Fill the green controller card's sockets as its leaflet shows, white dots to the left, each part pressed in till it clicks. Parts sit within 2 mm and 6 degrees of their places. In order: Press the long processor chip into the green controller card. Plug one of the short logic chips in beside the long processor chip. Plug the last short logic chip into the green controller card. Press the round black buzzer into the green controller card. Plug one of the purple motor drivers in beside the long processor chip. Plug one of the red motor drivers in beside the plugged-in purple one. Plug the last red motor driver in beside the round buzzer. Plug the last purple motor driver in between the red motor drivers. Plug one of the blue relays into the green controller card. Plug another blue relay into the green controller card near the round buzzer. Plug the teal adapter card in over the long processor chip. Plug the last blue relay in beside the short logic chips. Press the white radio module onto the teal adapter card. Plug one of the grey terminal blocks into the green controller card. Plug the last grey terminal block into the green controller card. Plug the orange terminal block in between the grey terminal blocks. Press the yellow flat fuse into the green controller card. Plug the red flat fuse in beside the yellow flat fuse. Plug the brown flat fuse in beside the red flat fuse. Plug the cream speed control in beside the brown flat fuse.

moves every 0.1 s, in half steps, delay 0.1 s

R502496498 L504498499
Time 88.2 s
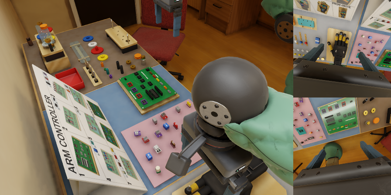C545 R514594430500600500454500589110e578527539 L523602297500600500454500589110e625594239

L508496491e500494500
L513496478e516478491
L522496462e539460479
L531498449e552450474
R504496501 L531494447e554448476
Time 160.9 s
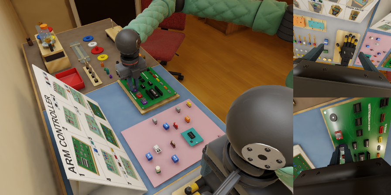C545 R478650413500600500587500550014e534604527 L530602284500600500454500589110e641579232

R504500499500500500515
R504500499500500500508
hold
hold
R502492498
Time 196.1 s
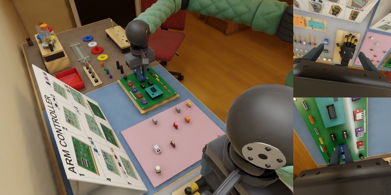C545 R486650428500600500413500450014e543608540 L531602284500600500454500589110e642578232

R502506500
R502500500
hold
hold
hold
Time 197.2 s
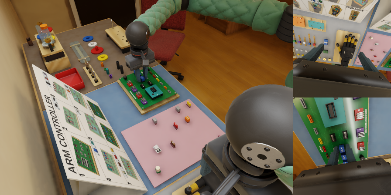C545 R486651428500600500414500449023e543608540 L530602284500600500454501589110e642578232

R502478498
R503466495e491490486
R506466473e479490473
R511472447500500500504e465490452
R515482419
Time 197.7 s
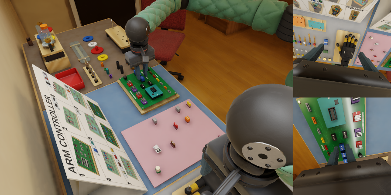C545 R487645424500600500414500449023e540605536 L531602284500600500454501589110e642579232

R518486402
R520492394500498500497
R521494396
R521496396e452498408
R522500394e454494405
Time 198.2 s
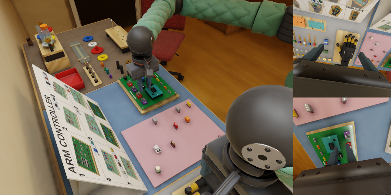C545 R491643402500600500414501449024e530605520 L530602284500600500454500589110e642579232

R520502394500498502500
R518504391
R518504395
R519504396498498500500
R518506395e472506396
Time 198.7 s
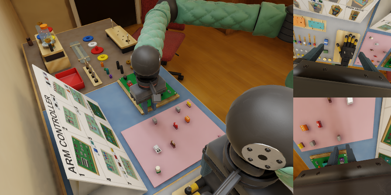C545 R495645374500600500415500448024e520604496 L530602284500600500454500589110e642578232

R518510395e477500395
R517512410
R515514426
R511514447500498500500
R507514465
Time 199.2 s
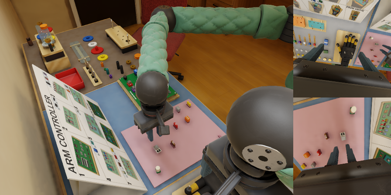C545 R499648349500600500415500447024e515605474 L531602283500600500454500589110e642578232

R503506484
hold
hold
R502498502
hold
hold
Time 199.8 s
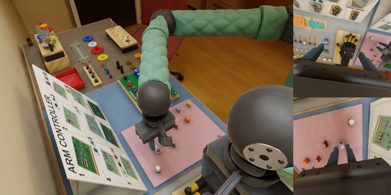C545 R500650344501600500415501447024e514606469 L531602283500600500454500589110e642578232

R502498502
R501498504
hold
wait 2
R502504500
R502512500
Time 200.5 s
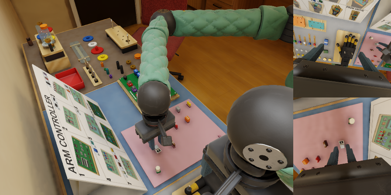C545 R500651345501600500415501447024e514606469 L531602283500600500454500589110e642578232

R502516500
R500516500
R502510500
R502504500
hold
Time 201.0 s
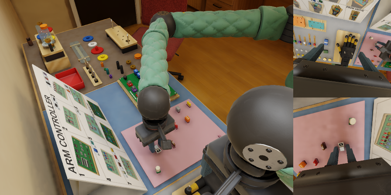C545 R499655344501600500415501447024e514608469 L531602283500600500454500589110e642578232

R502496500500500502483
hold
hold
R502498502
R502496502
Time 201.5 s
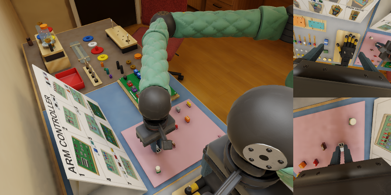C545 R500655344500600500415500447012e514608469 L531602283500600500454500589110e642578232

R502484500
R503468505
R503462525
R502462551e505486536
R500464580500502498500e509490563
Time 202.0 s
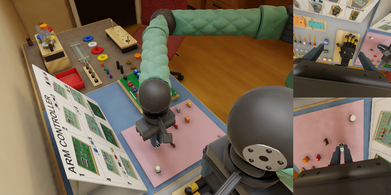C545 R500649348500600500415500447012e514606471 L531602283500600500454500589110e642578232

R496466599e514496580
R496474607e519498588
R497480612500502500500e525500597
R499482612
R497482612
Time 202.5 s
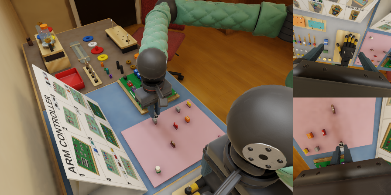C545 R499643374500600500414500448012e519603494 L531602284500600500454500589110e642578232

R498484610500502500500
R498488610
R500492598e538500575
R499498582502502498500
R500504559
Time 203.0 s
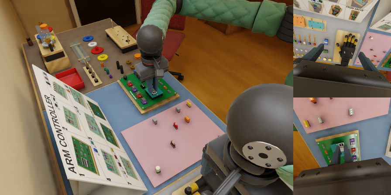C545 R498641401500600499414499449012e530604520 L531602284500600500454500589110e642579232

R501508537
R502506519
hold
hold
hold
hold
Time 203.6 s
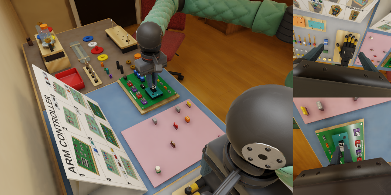C545 R498642408500600500414500450012e534604528 L530602284500600500454500589110e642579232

hold
R503496496
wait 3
R504502499
R506508499
R506514499
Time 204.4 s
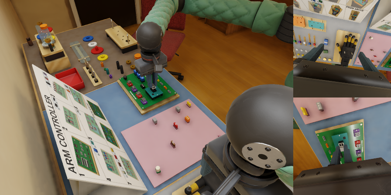C545 R498643408500600500414500450012e534605527 L531602284500600500454500589110e642579232

R504516501
R502518500
R502516498
R504506499
R504502499
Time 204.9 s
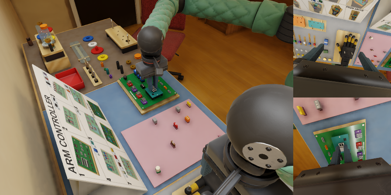C545 R498646408500600500414500450012e534606528 L531602284500600500454500589110e642579232

R504500499
hold
hold
R504500499500500500514
R504500499500500500509
hold
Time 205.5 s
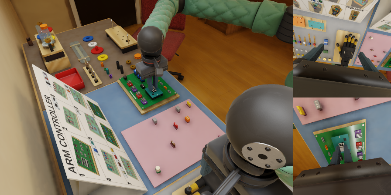C545 R498646408500600500414500450012e534606528 L531602284500600500454500589110e642579232

hold
R502496500
hold
R502494500
R502486498
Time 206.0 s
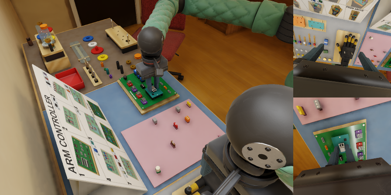C545 R498646408500600500414500450021e534606528 L531602284500600500454500589110e642579232

R503476495
R502474478
R503478458500500500505
R504490429e461494431
R505500409e455494413
